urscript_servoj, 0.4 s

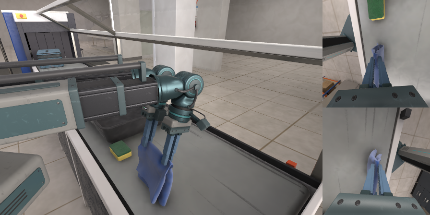R joints 57 69 65 -4 -107 -104, 293 -567 149, -22 21 -95, -69 66 30, 10. L joints -62 197 202 5 -107 -70, 374 -488 149, -21 21 -95, 69 -65 -30, 10. Torso joints 638. Camera -139 -611 529, 90 13 -42, 13 -99 -1
servoj([0.9870, 0.069, 0.065, -0.0665, -1.8707, -1.8080]) # right
rq_move(224) # right
servoj([-1.0840, 0.197, 0.202, 0.0937, -1.8598, -1.2292]) # left
rq_move(225) # left
set_torso([0.638])

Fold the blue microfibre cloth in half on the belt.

servoj([0.9873, 0.069, 0.065, -0.0660, -1.8692, -1.8081]) # right
rq_move(232) # right
servoj([-1.0838, 0.197, 0.202, 0.0927, -1.8583, -1.2297]) # left
rq_move(233) # left
set_torso([0.609])
